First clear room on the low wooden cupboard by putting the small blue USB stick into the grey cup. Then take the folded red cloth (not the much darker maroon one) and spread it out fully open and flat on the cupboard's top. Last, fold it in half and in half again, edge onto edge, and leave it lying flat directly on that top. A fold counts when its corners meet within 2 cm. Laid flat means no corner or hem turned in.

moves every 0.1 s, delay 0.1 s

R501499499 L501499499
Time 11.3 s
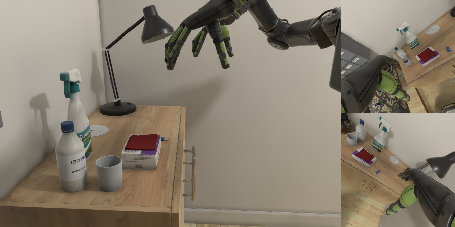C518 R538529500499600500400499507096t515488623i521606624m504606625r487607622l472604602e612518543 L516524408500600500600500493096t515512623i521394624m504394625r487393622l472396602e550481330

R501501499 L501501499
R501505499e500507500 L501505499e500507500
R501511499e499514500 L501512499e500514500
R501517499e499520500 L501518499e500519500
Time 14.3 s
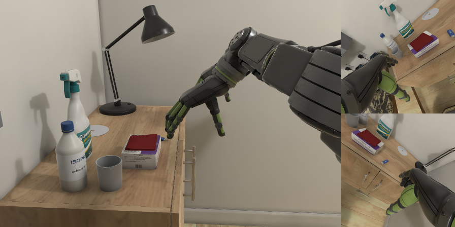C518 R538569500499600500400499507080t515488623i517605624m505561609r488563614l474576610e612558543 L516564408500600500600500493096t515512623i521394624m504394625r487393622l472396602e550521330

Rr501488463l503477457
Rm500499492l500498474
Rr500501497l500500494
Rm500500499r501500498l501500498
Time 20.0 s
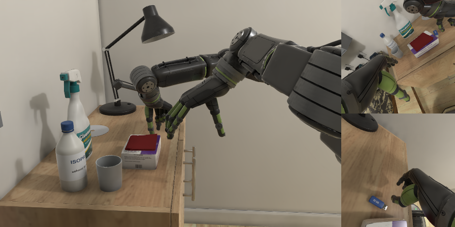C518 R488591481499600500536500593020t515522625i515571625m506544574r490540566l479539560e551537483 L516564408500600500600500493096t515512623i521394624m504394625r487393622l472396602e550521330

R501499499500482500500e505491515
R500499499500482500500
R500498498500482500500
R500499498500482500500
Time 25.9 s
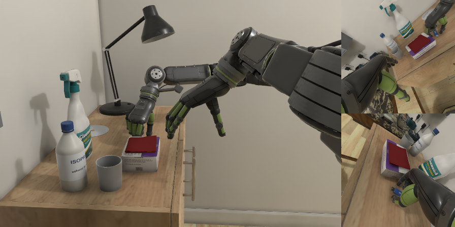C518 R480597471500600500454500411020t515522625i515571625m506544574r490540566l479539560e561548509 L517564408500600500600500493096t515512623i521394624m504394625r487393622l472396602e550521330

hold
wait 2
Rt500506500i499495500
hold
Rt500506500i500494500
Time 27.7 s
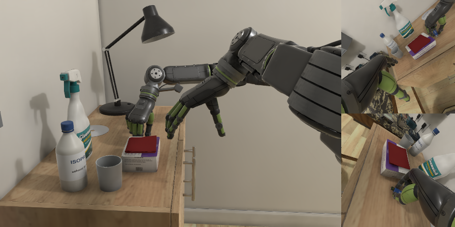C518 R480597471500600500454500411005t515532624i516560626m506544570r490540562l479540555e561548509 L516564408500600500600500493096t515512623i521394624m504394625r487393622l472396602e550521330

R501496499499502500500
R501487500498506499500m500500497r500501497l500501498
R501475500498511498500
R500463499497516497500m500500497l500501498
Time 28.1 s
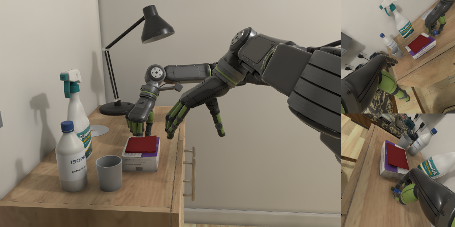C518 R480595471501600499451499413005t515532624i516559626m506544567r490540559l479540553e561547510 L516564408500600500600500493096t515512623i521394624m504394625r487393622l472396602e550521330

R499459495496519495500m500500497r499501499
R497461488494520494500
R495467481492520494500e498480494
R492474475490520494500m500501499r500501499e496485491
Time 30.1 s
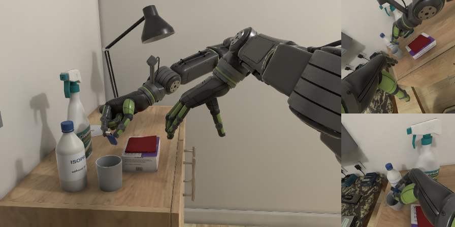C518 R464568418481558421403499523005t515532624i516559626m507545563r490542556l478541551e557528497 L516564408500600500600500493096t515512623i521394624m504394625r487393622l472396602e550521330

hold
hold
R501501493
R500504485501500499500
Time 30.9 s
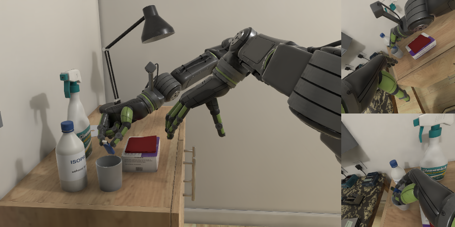C518 R464572410480558421403500524005t515532624i516559626m507545563r490542556l478541551e554529491 L516564408500600500600500493096t515512623i521394624m504394625r487393622l472396602e550521330

R501516500
R501513500
R501506500
Rt502512497i502489497
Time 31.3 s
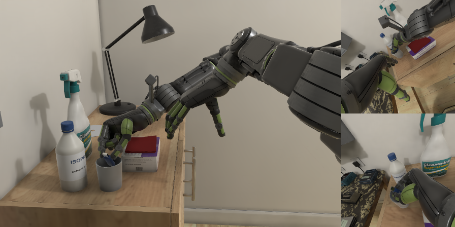C518 R464579410480558421403500524005t515532624i516559626m507545563r490542556l478541551e553535491 L516564408500600500600500493096t515512623i521394624m504394625r487393622l472396602e550521330

Rt501504499i501496499
Rt500499500i500501500
Rt500497500i500503500
Rt500495500i499505500
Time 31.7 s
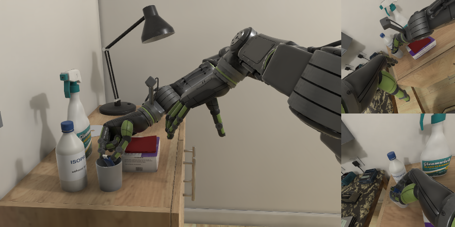C518 R464580410480557421403500525007t515531625i516561626m507545563r490542556l478541551e553536491 L516564408500600500600500493096t515512623i521394624m504394625r487393622l472396602e550521330

Rt500493499i499507499m500498504r500500503l500499502
Rt500497500m500499504r500499504l500498505
Ri500502500m500499507r500500505l500499504
Rm500500504r500500504
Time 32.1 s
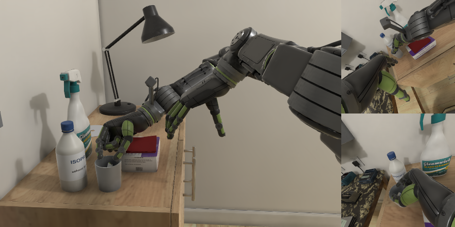C518 R464580410480558421403500525016t515525624i515567625m507544566r490542559l478540553e553536491 L516564408500600500600500493096t515512623i521394624m504394625r487393622l472396602e550521330

Rt500501500i500499500r500500503l501500502
Rm500500502
Rr500500502
Rm500500502l500500502
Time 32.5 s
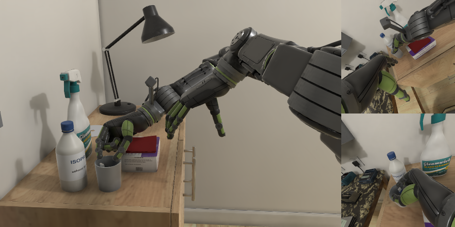C518 R464580410480558421403500524015t515526624i515567625m507544570r490542563l479540557e553536491 L516564408500600500600500493096t515512623i521394624m504394625r487393622l472396602e550521330

Rm500500502
Rm499500502r500499501
Rm499500502l500500501
Rm500500502r500499501
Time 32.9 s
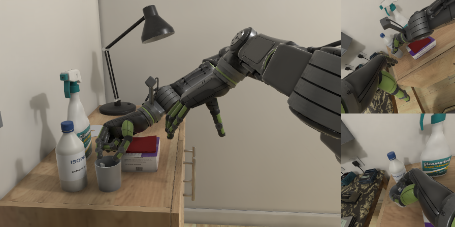C518 R464580410480558421403500524014t515526624i515568625m507543572r490542565l478540559e553536491 L516564408500600500600500493096t515512623i521394624m504394625r487393622l472396602e550521330

Rr500499501
hold
hold
hold
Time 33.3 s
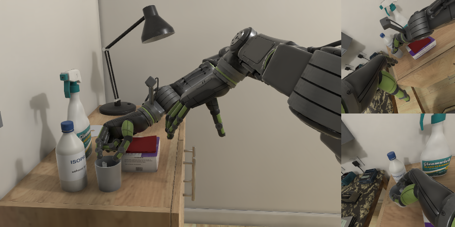C518 R464580410480558421403500524014t515526624i515568625m507543574r490540566l478540559e553536491 L516564408500600500600500493096t515512623i521394624m504394625r487393622l472396602e550521330

hold
hold
hold
hold
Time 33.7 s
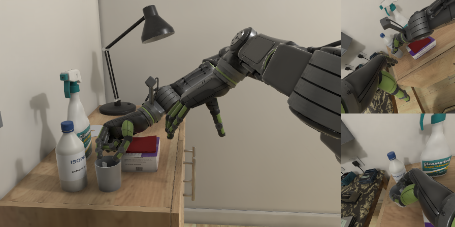C518 R464580410480558421403500524014t515526624i515568625m507543574r490540566l478540559e553536491 L516564408500600500600500493096t515512623i521394624m504394625r487393622l472396602e550521330

hold
hold
hold
Li499500500m500508500r500503501
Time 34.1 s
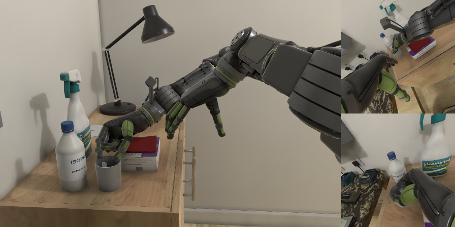C518 R464580410480558421403500524014t515526624i515568625m507543574r490540566l478540559e553536491 L516564408500600500600500493096t515512623i521394624m504394625r487393622l472396602e550521330

Li497500500m500530494r500525500l501510505
Li495500500m501553474r501555484l504540505
Li495500500m502551453r502558458l507562483
Lm502529458r502537446l506551456
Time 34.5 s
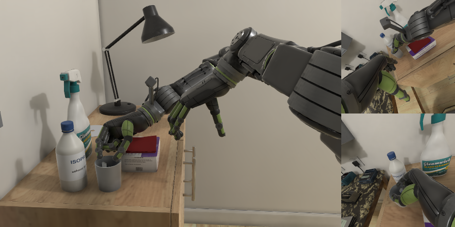C518 R464580410480558421403500524014t515526624i515568625m507543574r490540566l478540559e553536491 L516564408500600500600500493086t515512623i518395624m504427617r488423620l473411609e550521330

Lr501512463l503523457
Lm500501492r501501485l500502474
Lr501500496l500500494
Lm500500499l501500498
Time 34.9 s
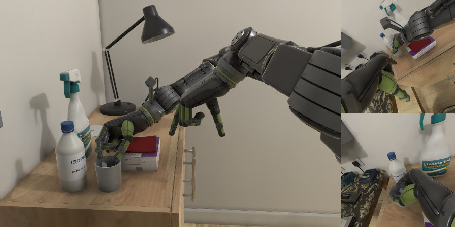C518 R464580410480558421403500524014t515526624i515568625m507543574r490540566l478540559e553536491 L516564408500600500600500493072t515512623i515395624m506456575r490460568l478461563e550521330

R502496501t500493500i500507500 Lt500492502i500514502r500500499l501500498
R503486504 Lt500488502i500517502
R504476509e506477504 Lt500488501i500515501
R508468516e510473511 Lt500489500i500511500
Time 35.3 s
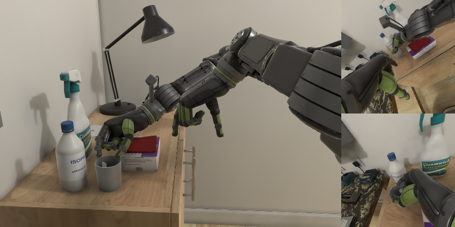C518 R464577410480558421403500525022t515521625i515573625m507543574r490540566l478540559e554534492 L516564408500600500600500493059t515505625i515407626m506456574r490460566l479461560e550521330

R513466524e515476521 Lt500491500i500511500
R520474537e522481534 Lt500490500i500511500
R527483546500500499500e528486542 Lt500490500i500511500
R530489549e531493544 Lt500491500i500505500
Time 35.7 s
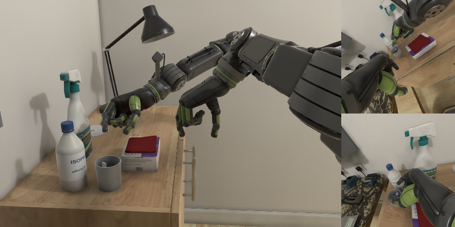C518 R469565421480558421403500525025t515519624i515575625m507543574r490540566l478540559e560524501 L516564408500600501600500493039t515493625i515421626m506456574r490460566l479461560e550521330

R531493550e535498544 Lt500491500i500506500
R531496549e536503541 Lt500491500
R530496549500500500500e538508539 Lt500500499i500504499
R529497551501501499500e540510536 Lt500492498i501512497m500500498r500500499l500499498
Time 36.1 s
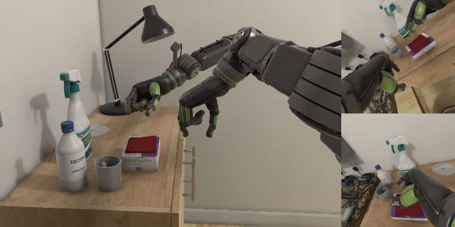C518 R481561443480558421403500525025t515519624i515575625m507543574r490540566l478540559e575522520 L516564408500600500600500493024t515481625i515429626m506456574r490460566l479461560e550521330

R528499551503503499500 Lt500498500i500501500m500501500r499500500l500499500
R527500550504504499500 Lt501490499i501507499m500500499r500500499l500500499
R527501551504505498500 Lt500501500i499495501
R526501551504505498500 Lt499500500m500500501r500500501l500500501
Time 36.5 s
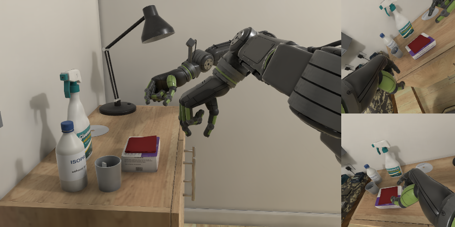C518 R493561467476560424405500530025t515519624i515575625m507543574r490540566l478540559e593526535 L516564408500600500600500493015t515476624i516435625m506457574r490460566l479461559e550521330

R524501550504505499500e539517517 Lt499502501r500500501l500500501
R523501547503504499500e536516513 Lm500500501
R521501541503504499500e530515509
R517501534503503499500
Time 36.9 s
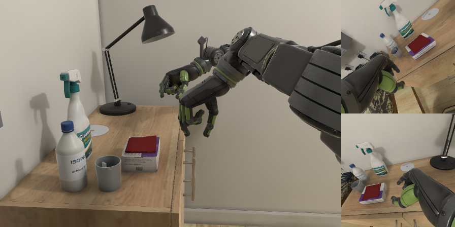C518 R503562489472564429407500537025t515519624i515575625m507543574r490540566l478540559e610534543 L516564408500600500600500493017t515476625i515431625m506457574r490460566l479461560e550521330

R512500525502502499500
R506499513
hold
hold
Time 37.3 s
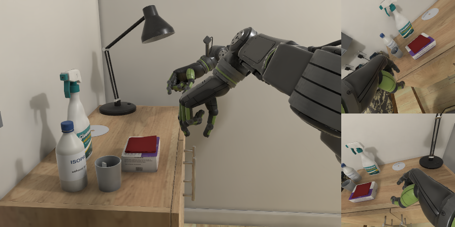C518 R508563501470567432409500540025t515519624i515575625m507543574r490540566l478540559e618539545 L516564408500600500600500493017t515476625i515431625m506457574r490460566l479461560e550521330

hold
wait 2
L502498499
hold
R501498498
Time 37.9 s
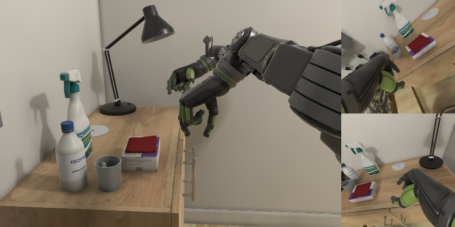C518 R508563501470567432409500540025t515519624i515575625m507543574r490540566l478540559e618539545 L517564408500600500600500493017t515476625i515431625m506457574r490460566l479461560e550521330

hold
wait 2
R500499499 L500499499501499500500
L500499500502498500500
R501499499 L500499502504496499500
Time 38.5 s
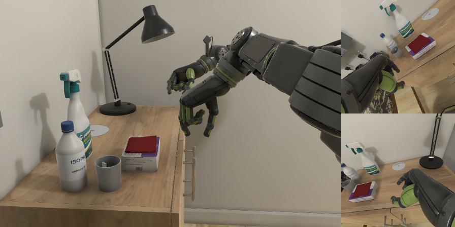C518 R508562501470567432408500540025t515519624i515575625m507543574r490540566l478540559e618538545 L517564408500600501600500494017t515476625i515431625m506457574r490460566l479461560e550521329

L499499503505494498500
R501499499500501500500 L498499504507492498500
L498499506509490497500e499500503
R501498499 L497499507510488496500e499499504
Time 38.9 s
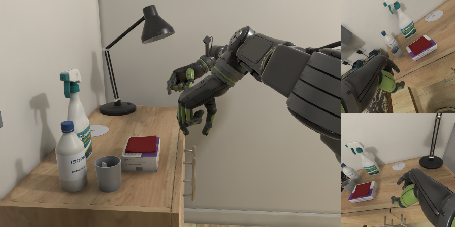C518 R508563501470567432409500541025t515519624i515575625m507543574r490540566l478540559e618539545 L516563410502600508600498502017t515476625i515431625m506457574r490460566l479461560e550522330

L496499508512486496500e499500504
L496499509513484496500e498502504
L494498509514482495500e497503504
L493498509516480494500e497503505
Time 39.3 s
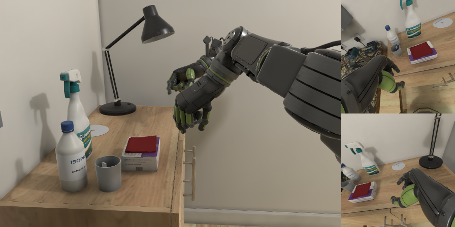C518 R508563501470567432409501541025t515519624i515575625m507543574r490540566l478540559e618539545 L514563415504596526597490522017t515476625i515431625m506457574r490460566l479461560e549522332

L492498510517478493500e498502505
L492498510518476493500e497504506
L491497510518475492500e497503506
L489497510518474491500e497503507
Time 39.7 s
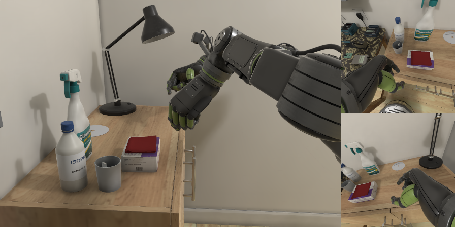C518 R508563501470567432409501541025t515519624i515575625m507543574r490540566l478540559e618539545 L510562420501586551583472547017t515476625i515431625m506457574r490460566l479461560e548523334

L488497509519472491500e497503507
L488498509520470490500e497504507
L488498507520469489500e497504507
L488499506520468488500e497505506
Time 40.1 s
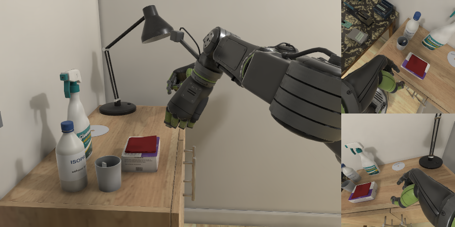C518 R508562501470567432409501541025t515519624i515575625m507543574r490540566l478540559e618539545 L504561426486569571553445564017t515476625i515431625m506457574r490460566l479461560e546525336

L487499505520467487500e497504507
L487500505520466486500e497504508
L488501504519465485500e497505508
L489502503519465485500e497505508
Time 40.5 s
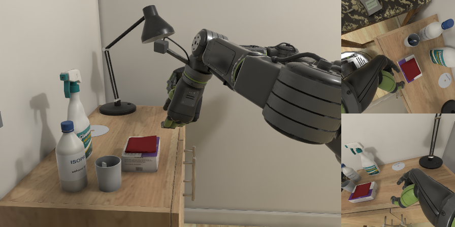C518 R508562501470567432409501541025t515519624i515575625m507543574r490540566l478540559e618539545 L497561429460552576507420559017t515476625i515431625m506457574r490460566l479461560e545527339

L489503502518465484500e497505509
L490504501518465483500e497506508
L492505501518464482500e497506508
L494506500517464482500e498505506
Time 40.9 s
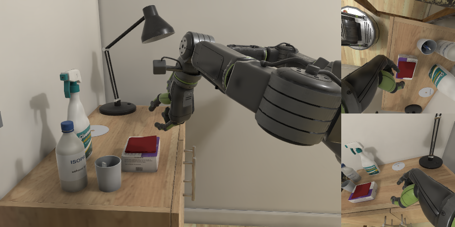C518 R508562501470567432409501541025t515519624i515575625m507543574r490540566l478540559e618539545 L491562430435545561462411526017t515476625i515431625m506457574r490460566l479461560e544529343

L495506501516465482500
L496506502515467482500
L498506503514467482500
L499506502514468481500
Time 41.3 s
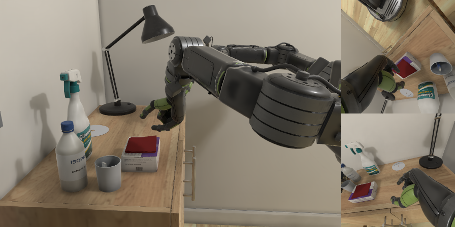C518 R508562501470567432409501541025t515519624i515575625m507543574r490540566l478540559e618539545 L488566430423554534438425478017t515476625i515431625m506457574r490460566l479461560e543531346

L500506503514469481500
L500505504512470482500
L501505505511472482500
L501504505511474483500
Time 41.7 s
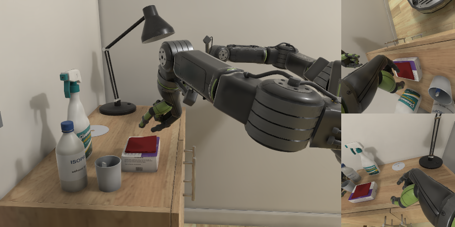C518 R508562501470567432409501541025t515519624i515575625m507543574r490540566l478540559e618539545 L487569430430571511441452435017t515476625i515431625m506457574r490460566l479461560e542534349

L502503505510475484500
L502502505509477484500
L501502505509479485500
L502502506508480486500
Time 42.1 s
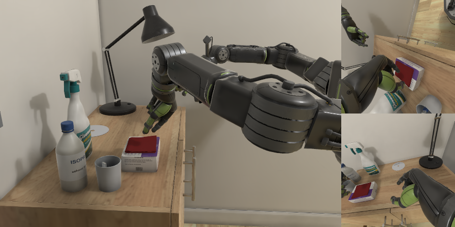C518 R508562501470567432409501541025t515519624i515575625m507543574r490540566l478540559e618539545 L488572433449586500461477411017t515476625i515431625m506457574r490460566l479461560e541536352

L502501505507483488500
L501500504506485489500
L501500504505487490500
L501500504504489492500
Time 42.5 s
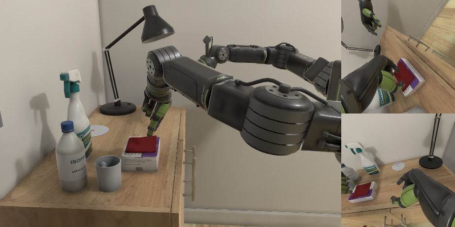C518 R508562501470567432409501541025t515519624i515575625m507543574r490540566l478540559e618539545 L489573435467594498484493402017t515476625i515431625m506457574r490460566l479461560e541537353

L501499502503491493500
L501499501503493495500
L501499501502495497500
L501499500501498498500
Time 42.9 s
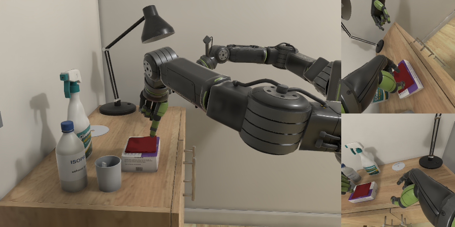C518 R508562501470567432409501541025t515519624i515575625m507543574r490540566l478540559e618539545 L490574437478597499498499400017t515476625i515431625m506457574r490460566l479461560e541538354

hold
hold
L499509500500499501500
L498519500500498501500
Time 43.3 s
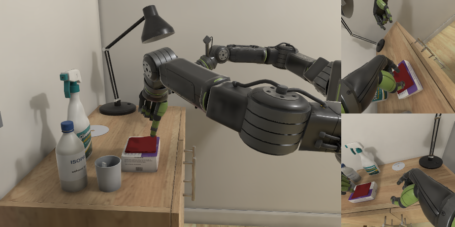C518 R508562501470567432409501541025t515519624i515575625m507543574r490540566l478540559e618539545 L490574437480598500500500400017t515476625i515431625m506457574r490460566l479461560e541538354

L499521500
L500516500
L501509499
hold
